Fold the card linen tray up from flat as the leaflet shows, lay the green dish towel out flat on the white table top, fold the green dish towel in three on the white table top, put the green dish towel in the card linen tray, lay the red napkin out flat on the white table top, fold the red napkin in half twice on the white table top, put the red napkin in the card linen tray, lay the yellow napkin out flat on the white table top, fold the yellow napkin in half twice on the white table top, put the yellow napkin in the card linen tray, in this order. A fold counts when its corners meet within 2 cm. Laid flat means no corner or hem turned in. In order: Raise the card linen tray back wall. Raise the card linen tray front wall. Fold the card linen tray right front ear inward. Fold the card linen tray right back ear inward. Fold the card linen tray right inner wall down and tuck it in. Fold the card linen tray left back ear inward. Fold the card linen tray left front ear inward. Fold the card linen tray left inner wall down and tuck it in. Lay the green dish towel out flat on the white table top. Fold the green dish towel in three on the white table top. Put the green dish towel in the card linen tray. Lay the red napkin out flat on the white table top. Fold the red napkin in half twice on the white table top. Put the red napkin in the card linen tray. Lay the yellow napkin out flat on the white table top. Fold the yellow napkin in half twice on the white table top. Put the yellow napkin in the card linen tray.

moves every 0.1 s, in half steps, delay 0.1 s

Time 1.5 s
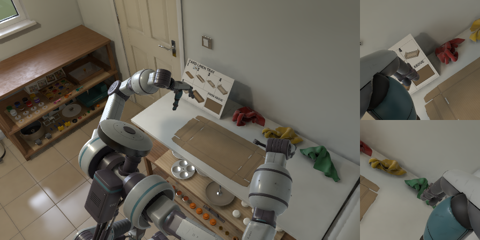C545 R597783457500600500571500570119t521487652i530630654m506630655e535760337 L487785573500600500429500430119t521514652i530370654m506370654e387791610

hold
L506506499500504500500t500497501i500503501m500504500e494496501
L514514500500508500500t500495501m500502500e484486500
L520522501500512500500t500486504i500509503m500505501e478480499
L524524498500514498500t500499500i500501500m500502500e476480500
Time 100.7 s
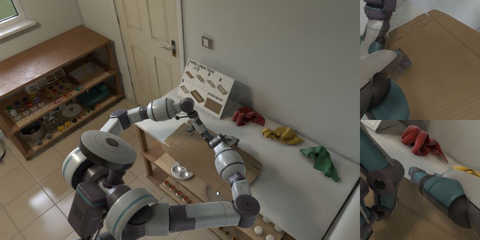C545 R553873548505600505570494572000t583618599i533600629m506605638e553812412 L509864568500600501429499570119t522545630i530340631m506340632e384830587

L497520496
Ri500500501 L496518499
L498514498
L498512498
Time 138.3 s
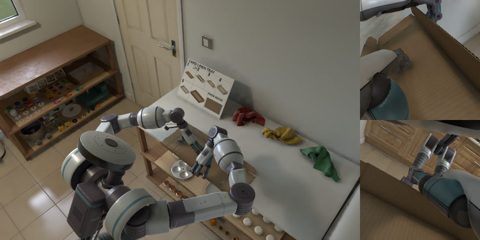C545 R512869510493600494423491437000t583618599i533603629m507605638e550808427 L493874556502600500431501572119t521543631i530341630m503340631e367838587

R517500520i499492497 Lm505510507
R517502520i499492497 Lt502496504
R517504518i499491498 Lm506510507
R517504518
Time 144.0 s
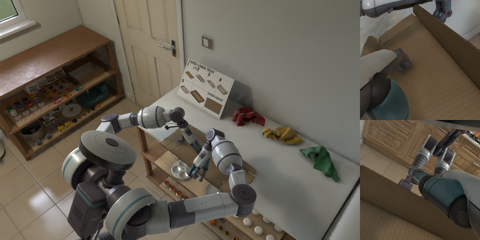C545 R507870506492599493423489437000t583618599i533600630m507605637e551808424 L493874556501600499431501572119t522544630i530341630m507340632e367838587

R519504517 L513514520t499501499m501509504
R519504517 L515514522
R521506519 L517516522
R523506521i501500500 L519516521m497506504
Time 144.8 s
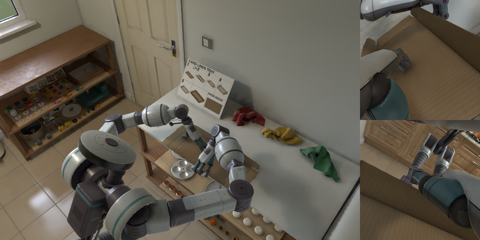C545 R515871514492599493423489437000t583618599i534601630m507605637e549809430 L500874564501600499432502573119t521545630i530341630m509342632e374838586

R524504525i499499500 L520516523m494503503
R521506521 L517516522
R521506519 L517514522m496503503
R519506517e494494515 L515514518
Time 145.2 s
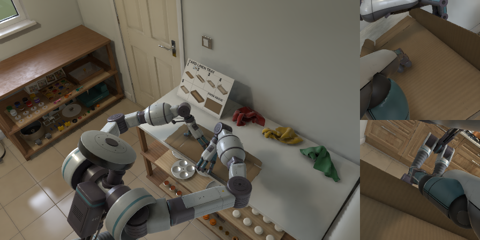C545 R520872519492599493423489437000t583618599i533601630m507605637e548808435 L504874568501600499432501573119t521545630i530341630m505340632e378837586

R517504516e496486517 L515514516
R512502512i500499499e498484512 L510514513
hold
R505500503 Lm499505504
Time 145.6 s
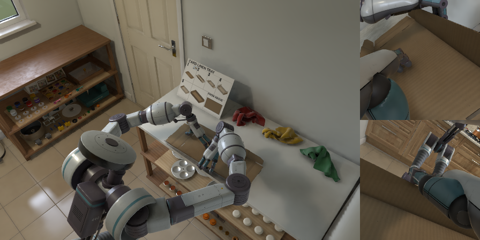C545 R523872521492599493423489437000t583618599i533601630m507605637e547806438 L506874570501600499432501573119t521545630i530341630m504339631e381837585

Lt500499501
hold
L502516502m500505504
L500522502
L500526502
L500528502t499499501
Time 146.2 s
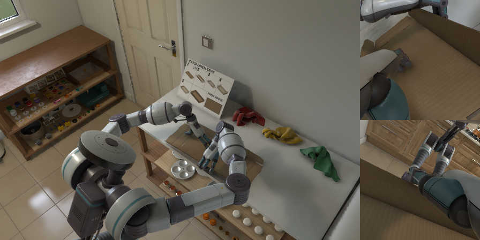C545 R523872521492599493423490437000t583618599i533601630m507605637e547806438 L506874570501600499432502573119t522545629i530341630m505339631e381837585

L500530502m500506504
hold
Lt499498501
hold
Ri501498500
R498500498 L500530500t499498502
R488492488500502500500 L500532500
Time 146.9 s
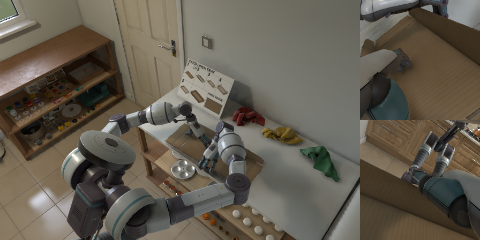C545 R523872521492599493423490437000t583618599i533600630m507605637e547806438 L506874570502600500431501573119t521545629i530341630m506339631e381837585

R487482484500506500500 L500534502
R496470486500514500500i499501500 Lt499497502m499507505
R509458491500518500500e512476470
R517450491502520500500e513470464
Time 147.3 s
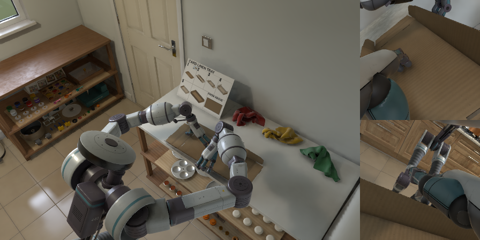C545 R520867518493600494419491442000t583618599i533599630m507605637e549805433 L506874570502600500431501573119t522545629i530341630m506339630e381837585

R520448487502522498500i500501500e512472460
R524452482502524498500e511476452 Lm499507506
R527464478500526500500e510482448
R529478477500528500500e510488446
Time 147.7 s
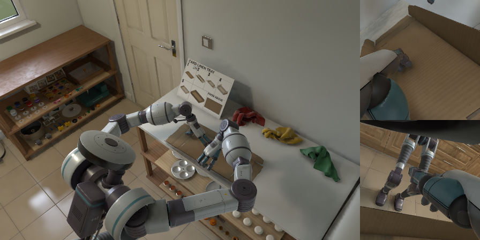C545 R524856514494600497410494456000t583618599i533600629m507605637e551799425 L506874570502600500431501573119t521545629i530341630m506339630e381837585

R531488475500530500500e511492442 Lt499496503m499508506
R532492473500532498500
R536494468500534498500
R539492466500536498500 Lm499508507
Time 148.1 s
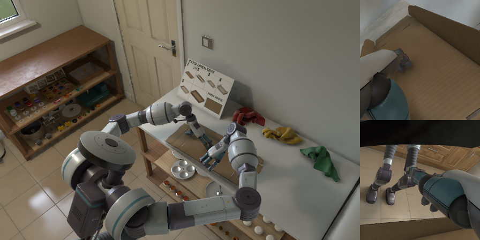C545 R530852508495600498403495477000t583618599i533600629m507605637e553797413 L506874570502600500431501573119t521545629i530341630m506339630e381838585

R541492463500536498500
R543494461500538498500e500490423
R545496461500538498500e498490419
R544496457502538498500e496492418 L500534500
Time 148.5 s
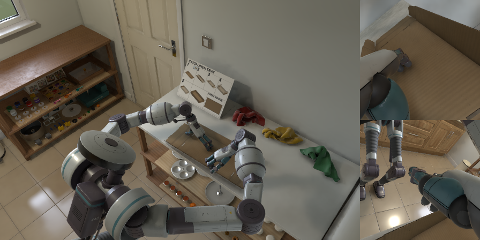C545 R538850500497600499400497504000t583618599i533600629m507605637e554796398 L506874570502600500431502573119t521545629i530341630m506339631e381837585

R544500457500538498500e494498418 Lt499495503m498509506
R544496459500538498500e493496424
R543500461500538498500e489498425
R541500461502536498500e487498427 Lt500495504
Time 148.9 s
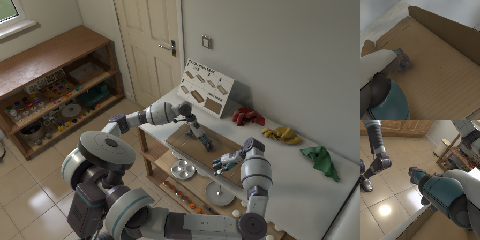C545 R546849491499600499405499531000t583618599i533600629m507605637e553794382 L506874570502600499432502573119t521545629i530341630m505339631e381838585

R539502462502536498500e486496431
R533506463500534500500e484502434
R529502467500534500500e482498438
R525506468500532500500 L500534502m500509505
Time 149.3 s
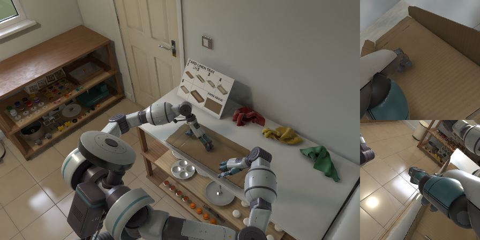C545 R553849482500600500416500554000t583618599i533600629m507605637e550794367 L506874570502600499432502573119t521545629i530341630m505339632e381838585

R521510466500530500500
R520510469500528500500
R516510469500526500500 Lt500494504
R512510470500526500500
